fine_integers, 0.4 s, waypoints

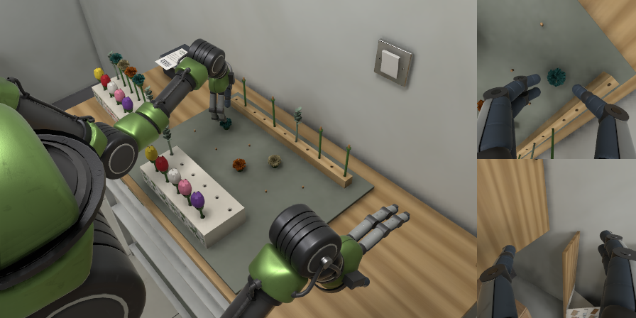R 521 -258 234, 88 -6 -47, 47 5 88, 126, tips 0 -75 146, 12 74 147, -12 74 147. L 659 398 81, 0 0 -100, 82 58 0, 49, tips 0 34 145, 12 -33 146, -12 -32 146. Base. Camera 103 -487 909, 39 59 -70, 78 -62 -8
52077,-25787,23408,15319,15431,8554,12610,0,-7488,14558,1152,7370,14671,-1152,7370,14671,65887,39832,8137,-14420,-27891,2,4883,0,3354,14511,1152,-3259,14640,-1151,-3220,14621,0,0,0

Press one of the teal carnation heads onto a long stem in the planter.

52106,-25785,23401,15321,15431,8555,12610,0,-7483,14560,1151,7360,14675,-1152,7360,14675,66035,39872,5748,-14424,-27893,-9,4898,0,3369,14511,1151,-3265,14634,-1151,-3228,14616,-1,2,-1
